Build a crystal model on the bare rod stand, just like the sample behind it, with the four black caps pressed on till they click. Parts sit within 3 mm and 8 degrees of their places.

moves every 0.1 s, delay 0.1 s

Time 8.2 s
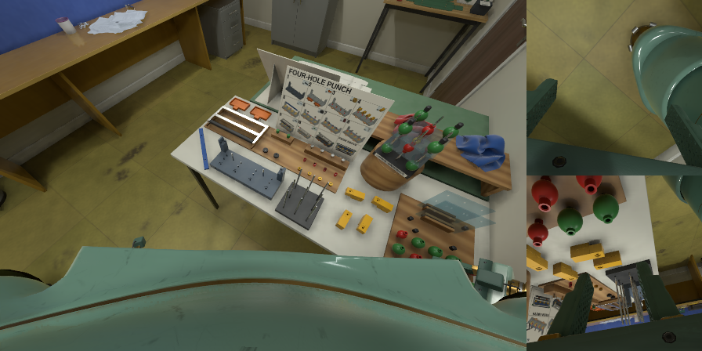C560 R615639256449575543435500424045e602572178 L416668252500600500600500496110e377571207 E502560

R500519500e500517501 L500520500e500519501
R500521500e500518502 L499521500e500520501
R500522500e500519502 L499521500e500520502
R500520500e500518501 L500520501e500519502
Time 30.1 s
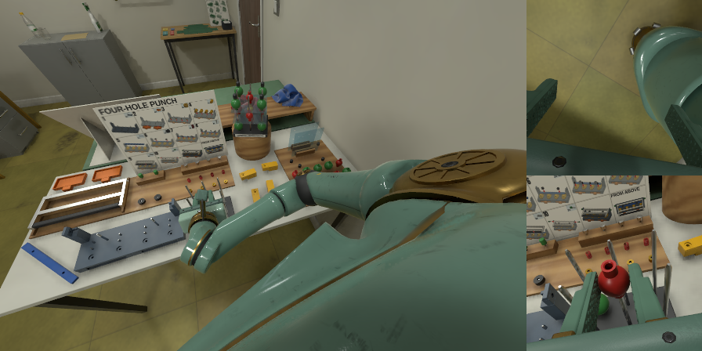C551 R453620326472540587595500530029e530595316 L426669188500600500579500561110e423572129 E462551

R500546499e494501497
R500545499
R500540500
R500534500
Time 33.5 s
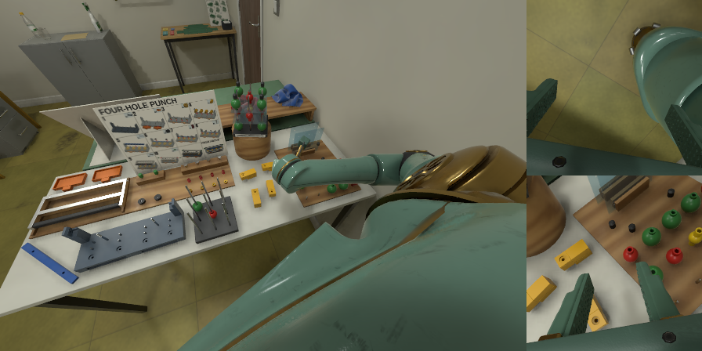C551 R528619356517570569597500476044e591577318 L426669188500600500579500561110e423572129 E462551

R525539509497505501500
R512538504498502500500
R504528501
R500515499
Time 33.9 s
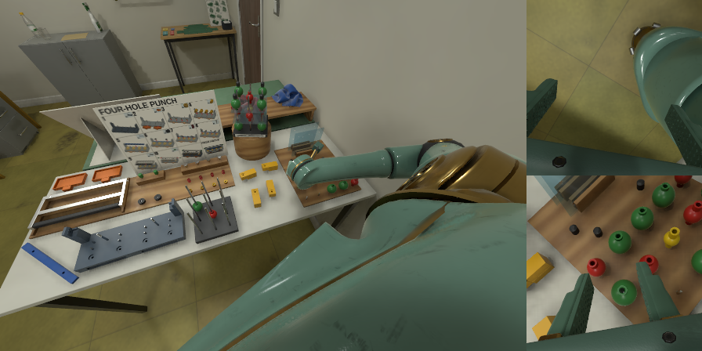C551 R540633360522574564594500467044e596571317 L426669188500600500579500561110e423572129 E462551

hold
hold
hold
R499509499
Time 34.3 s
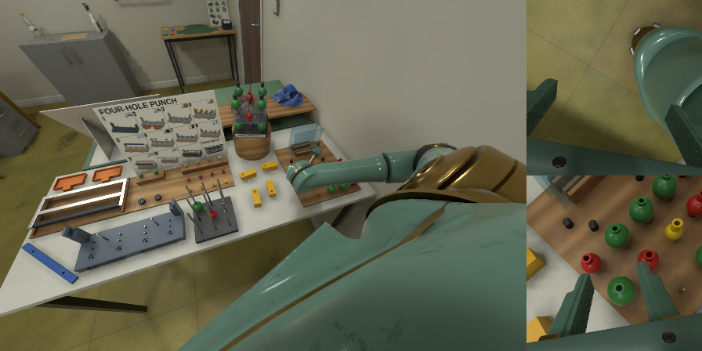C551 R540637360522574563594500467044e595573316 L426669188500600500579500561110e423572129 E462551

R499519499
R500527499
R501529499
R501525499
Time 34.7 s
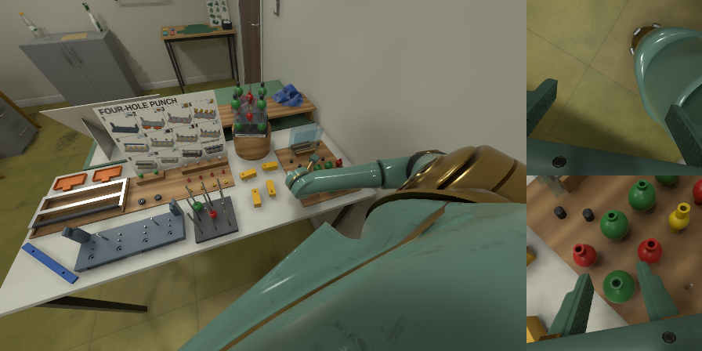C551 R540646360523574563594500467044e594577315 L426669188500600500579500561110e423572129 E462551

R500517499
R500509499
R500504500
hold
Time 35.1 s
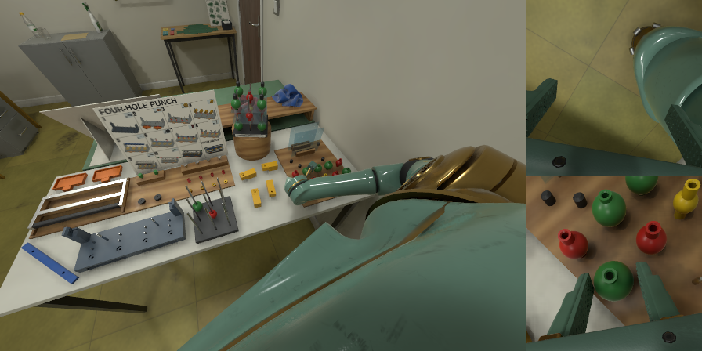C551 R540652360522574564594500467044e592581313 L426669188500600500579500561110e423572129 E462551

hold
R500499500500500500482
hold
hold
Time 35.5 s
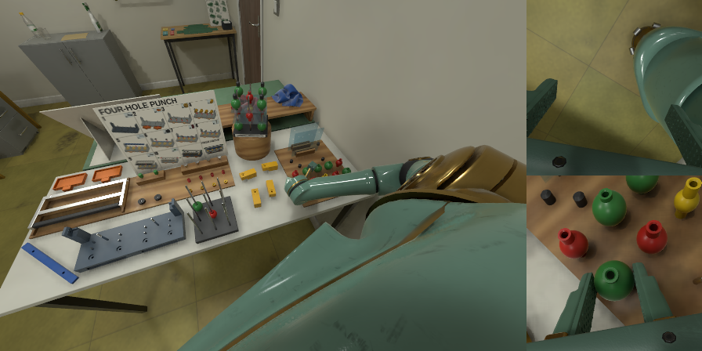C551 R540652360522574563594500467037e592581313 L426669188500600500579500561110e423572129 E462551

hold
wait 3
R500485499
R498469498
R490460495500498500500e505484509
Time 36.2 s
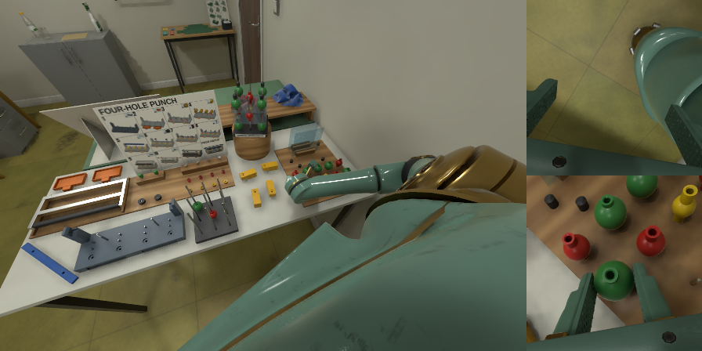C551 R540648360522574563594500467037e593580313 L426669188500600500579500561110e423572129 E462551

R481459490500494500500e500490508
R468466484500490500500
R457476479500487500500
R452480476500486500500
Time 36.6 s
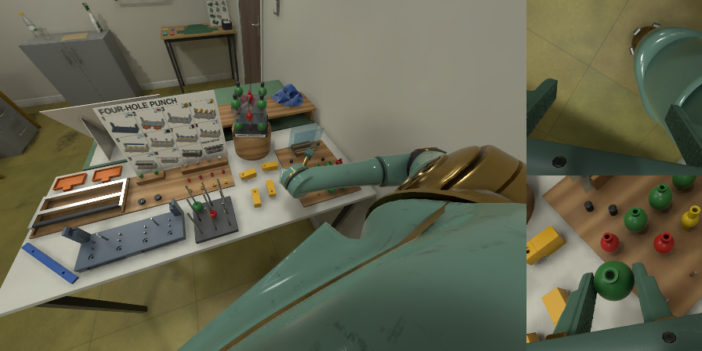C551 R530633354515574565597500478037e593576316 L426669188500600500579500561110e423572129 E462551

R451480475500486500500
R452480475500486500500
R452480476501486501500
R452480476500486501500
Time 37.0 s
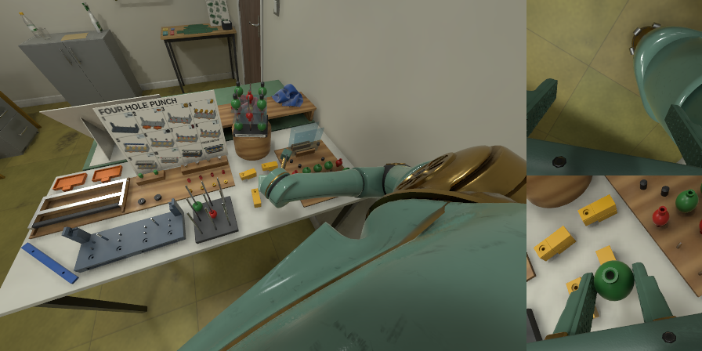C551 R509624344501574567600500498037e581588315 L426669188500600500579500561110e423572129 E462551

R451480476500486500500
R453480475500485500500
R453480474500485500500
R453479473500485501500
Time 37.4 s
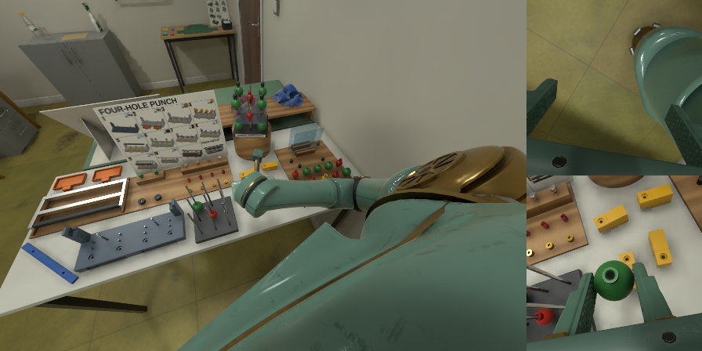C551 R488615334487574566598500520037e564598313 L426669188500600500579500561110e424572129 E462551

R453478473500486501500
R454479473500486500500e453506493
R454481473500485500500e455500496
R453480473500485501500
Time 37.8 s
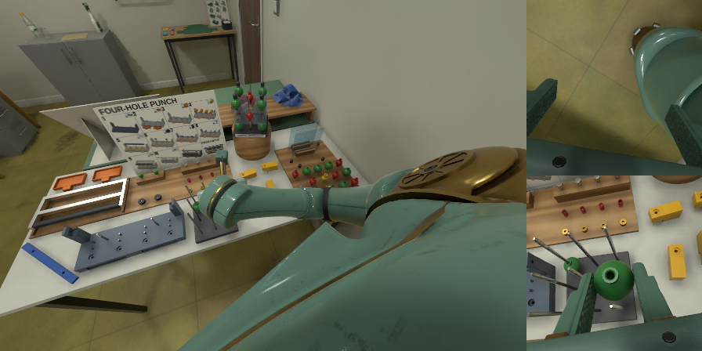C551 R468607322473574561592499540037e543603309 L426669188500600500579500561110e424572129 E462551

R454482473500486501500
R459494476500487501500
R466508480500489501500
R480517489499493501500
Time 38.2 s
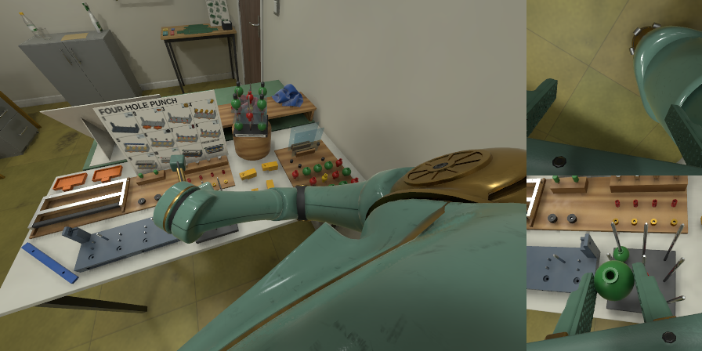C551 R449602312462574556582499557037e526600308 L426669188500600500579500561110e424572129 E462551

R493520496
R500514500499499500500
hold
hold
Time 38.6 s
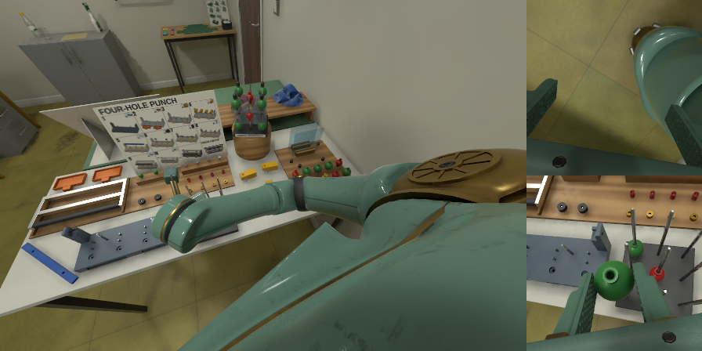C551 R445608309459574553579500561037e525596313 L426669188500600500579500561110e423572129 E462551

hold
hold
hold
R501500500
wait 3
R500501501
R501503502
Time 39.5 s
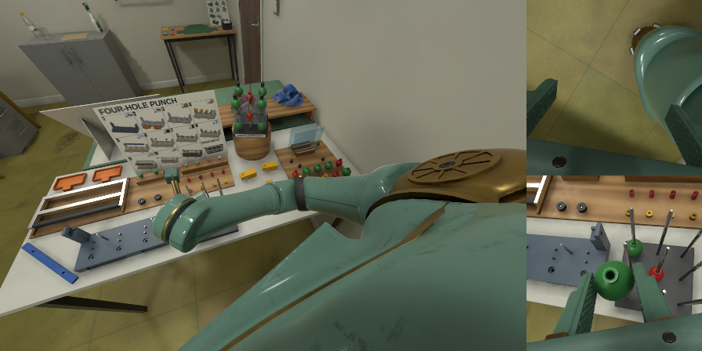C551 R445609310459574553579500561037e525596313 L426669188500600500579500561110e423572129 E462551

R501504501
R500505500
R500505499
R500505499
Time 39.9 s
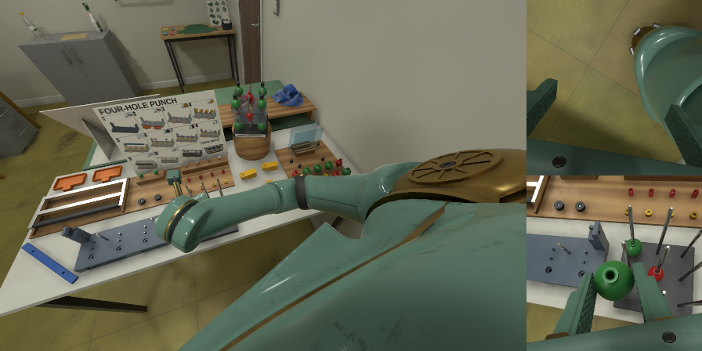C551 R445611310459574553579500561037e526596314 L426669188500600500579500561110e423572129 E462551

R501503500
hold
hold
R501514500
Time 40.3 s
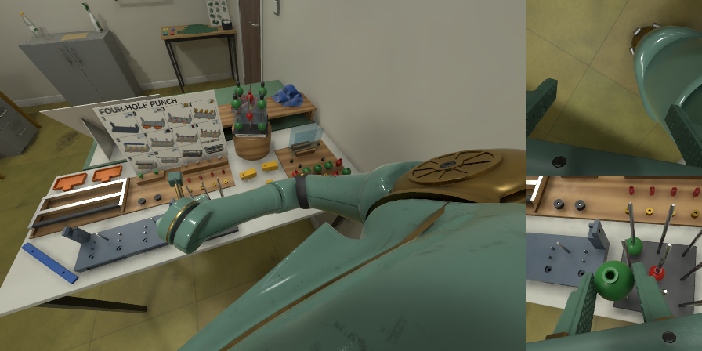C551 R445612310459574553579500561037e527596314 L426669188500600500579500561110e424572129 E462551

R500529500
R500539500
R500543500
R500546500
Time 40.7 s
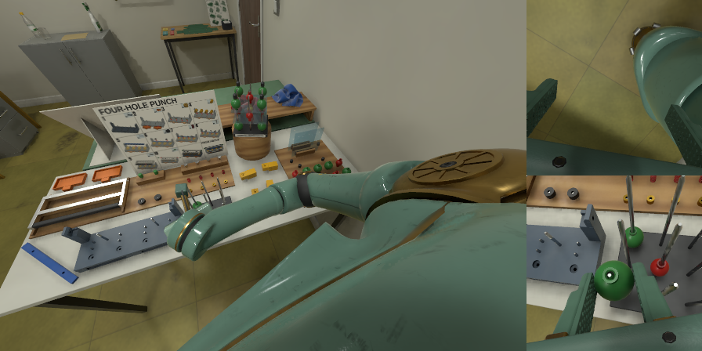C551 R445625310459574553579500561037e529596315 L426669188500600500579500561110e423572129 E462551

R500546499
R500541500
R500535500
R500525500
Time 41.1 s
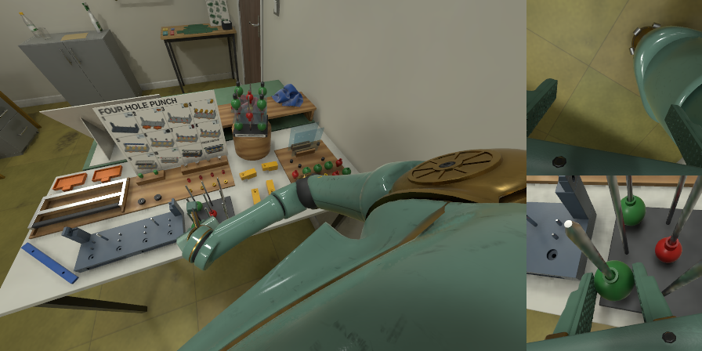C551 R445643310459574553579500561037e531597315 L426669188500600500579500561110e423572129 E462551

R501516500500500500515
R501507500500500500511
R500503500
hold
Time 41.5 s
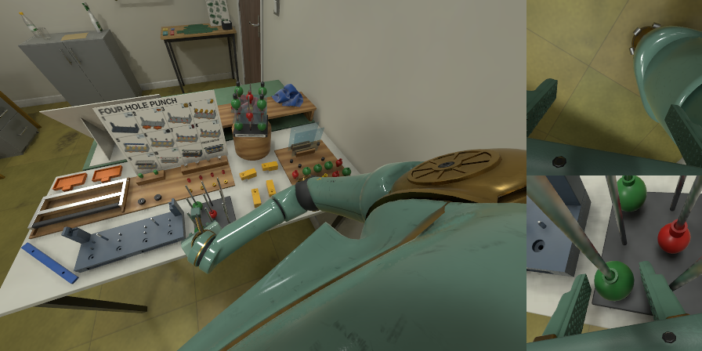C551 R445649310459574553579500561048e531597314 L426669188500600500579500561110e424572129 E462551

hold
hold
R501485499e500496505
R501469499
R500456500
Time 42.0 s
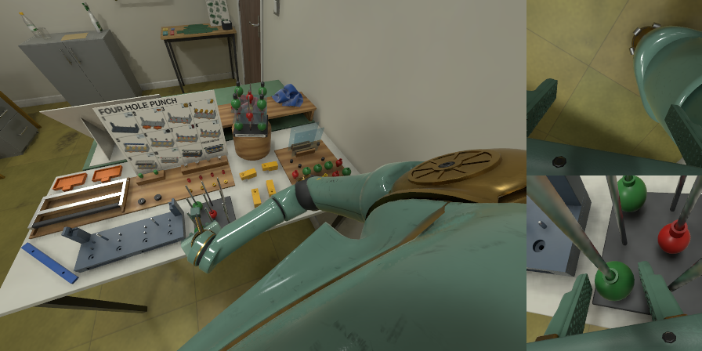C551 R445647310459574553579500561048e531597314 L426669188500600500579500561110e423572129 E462551

R500450500
R501446500
R501445500
R502445501500501500500
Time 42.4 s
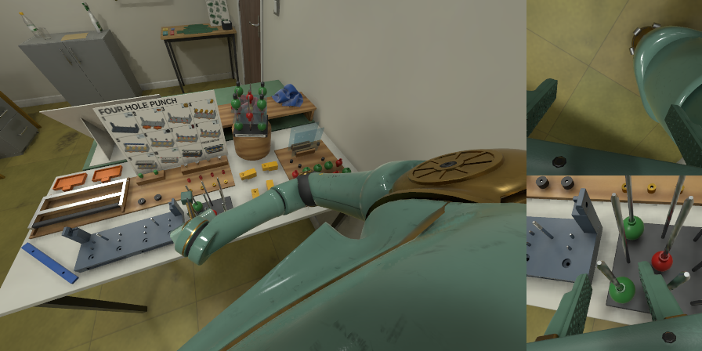C551 R445627310459574553579500561048e530596316 L426669188500600500579500561110e423572129 E462551

R507449504500502500500
R523467510501507500500
R541487518501513500503
R550500523501516500500
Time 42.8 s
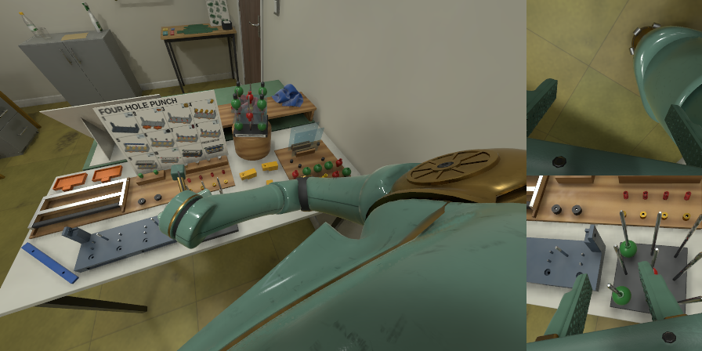C551 R450607312461574554582501558048e529598312 L426669188500600500579500561110e424572129 E462551

R552506526500517499495
R550508529500519499500e537508493
R547509533501519499500e536502499
R545509535501518500500
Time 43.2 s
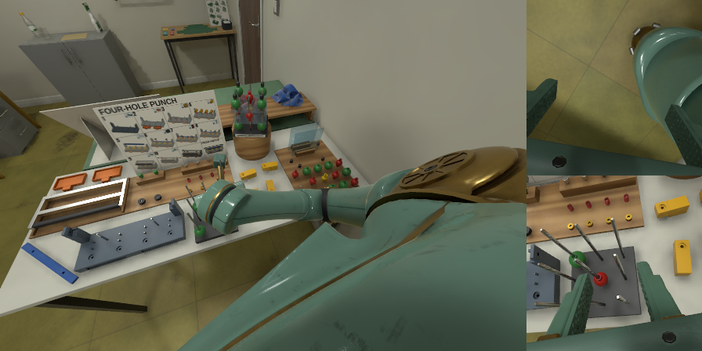C551 R471609322475575562593501536046e544603308 L426669188500600500579500561110e423572129 E462551

R545509535500518500500
R546507534500517499500
R546506532500516499503
R548506530501515499500e539483508
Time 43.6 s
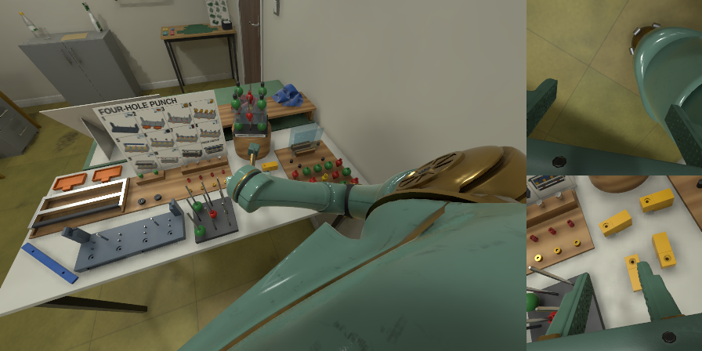C551 R491612337492575566599501512046e560601310 L426669188500600500579500561110e423572129 E462551

R549506528501514500496
R550506525500514500500
R551505522500513500500
R552505518500513499500
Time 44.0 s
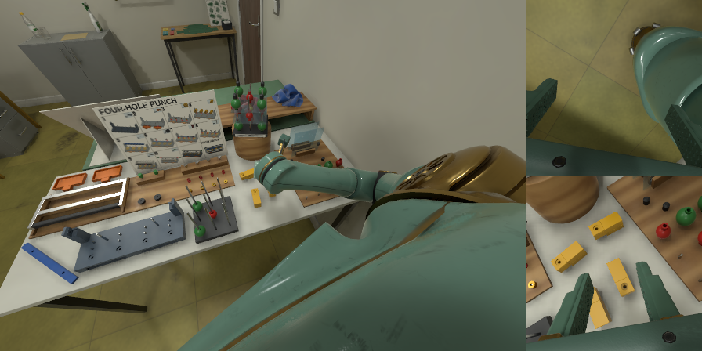C551 R512615349506574567600501490044e578591313 L426669188500600500579500561110e423572129 E462551

R553506515500513499500
R554506511500513500500
R556505507500513500500
R557505503500513499500
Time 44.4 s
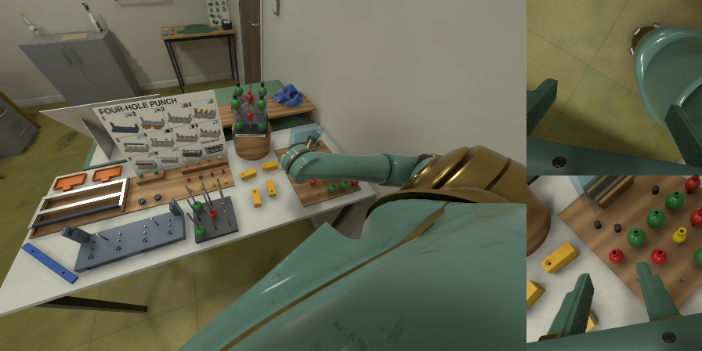C551 R535618356519574564596501471044e596576313 L426669188500600500579500561110e423572129 E462551

R556506500499513499500
R555507497499514500500
R552510495500514500500
R539523496500511499500
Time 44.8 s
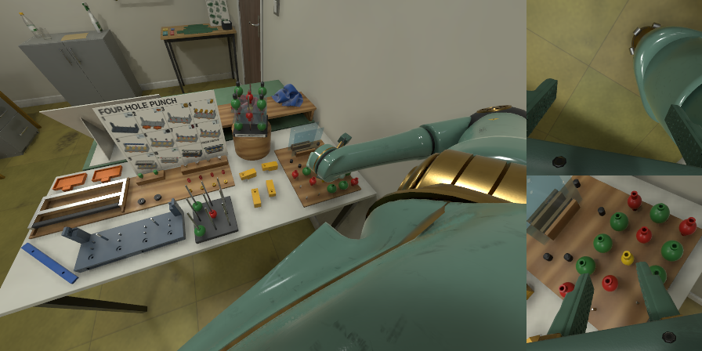C551 R559620356531574560588501453044e606547317 L426669188500600500579500561110e423572129 E462551

R526537497499507499500
R514537497
R506526498
R500513499
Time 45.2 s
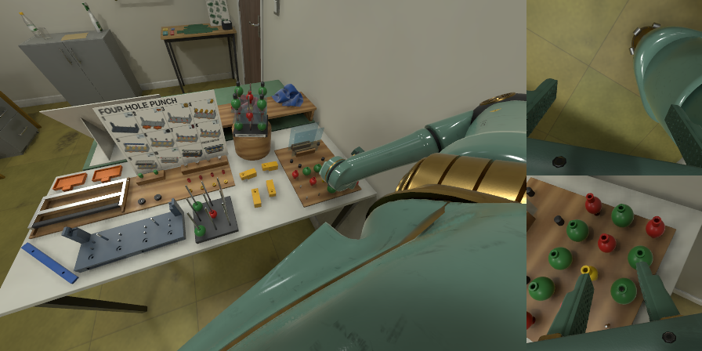C551 R571633354538574556583500444044e607548316 L426669188500600500579500561110e423572129 E462551

R499504499500500500500
hold
hold
R500509500
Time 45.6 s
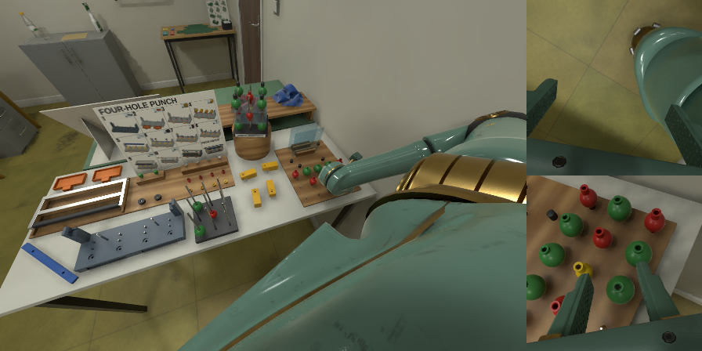C551 R571636354538574555583500444044e607552314 L426669188500600500579500561110e423572129 E462551

R500519500
R500527500
R499530500
R499525499
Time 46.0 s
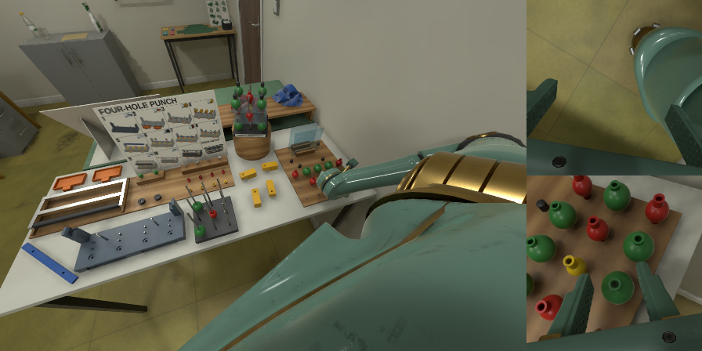C551 R571645354538574555583500444044e607561310 L426669188500600500579500561110e423572129 E462551

R500517499
R500509499
R500504500
hold
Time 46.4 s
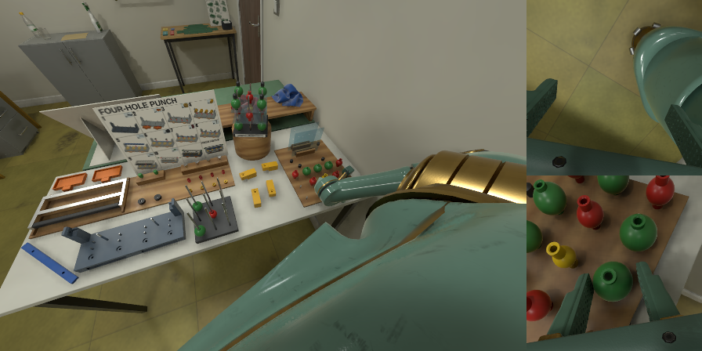C551 R571652354538574555583500444044e606569306 L426669188500600500579500561110e423572129 E462551

hold
R500500500500500500482
hold
hold
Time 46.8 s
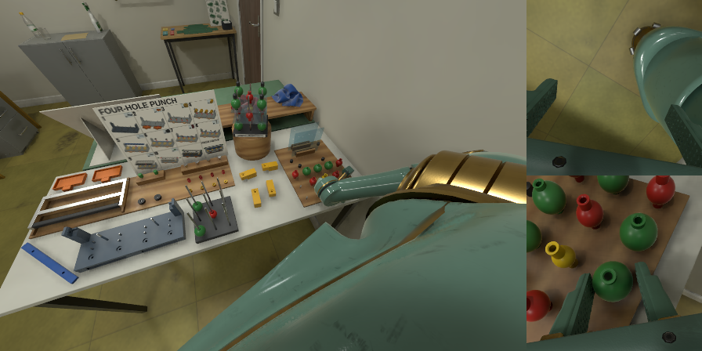C551 R571652354538574556583500444037e606569306 L426669188500600500579500561110e423572129 E462551

hold
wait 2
R500486499
R499471499
R491461500500496500500
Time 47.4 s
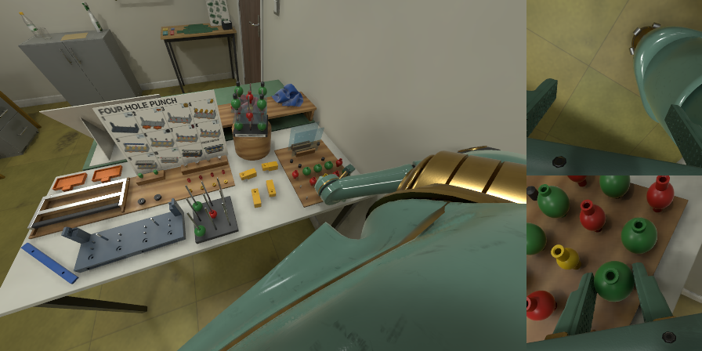C551 R571648354537574555583500444037e607567307 L426669187500600500579500561110e423572128 E462551

R482460501500491500500
R472470500500486500500
R466482499500483500500
R463487499501481500500
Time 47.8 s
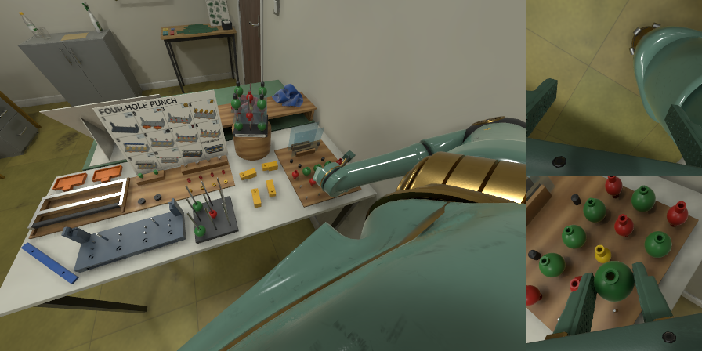C551 R562634354528575560590500457037e607555313 L426669188500600500579500561110e424572129 E462551

R462488501501481500500
R461488502500481500500
R461488502500481501500
R461488502500481501500
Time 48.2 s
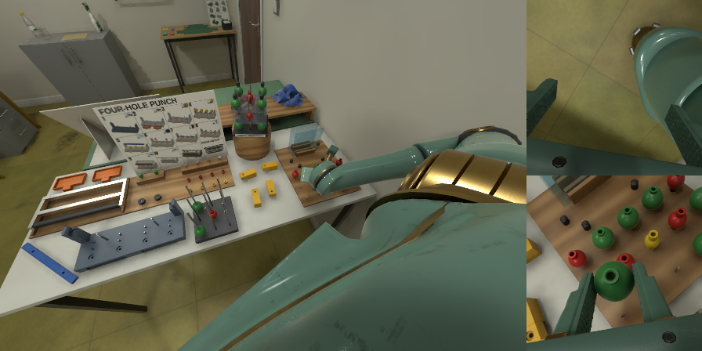C551 R546629355511574566599500484037e606560312 L426669188500600500579500561110e423572129 E462551

R460488502500480501500
R460488502500480500500
R459488501500481500500
R460488500500481501500
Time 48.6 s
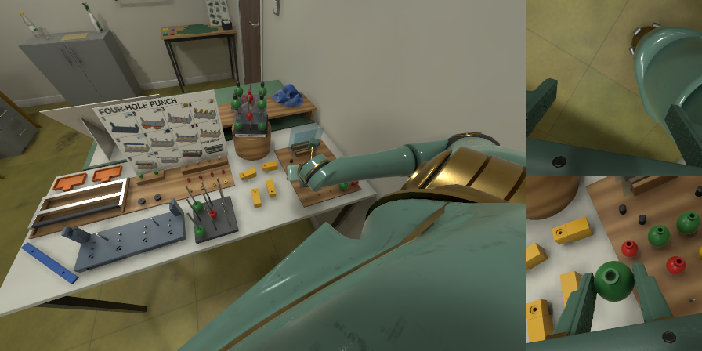C551 R528624355492574566599499513037e603564314 L426669188500600500579500561110e423572129 E462551

R460488498500481501500
R461488495500481501500
R462488494500481501500
R463488491500481501500
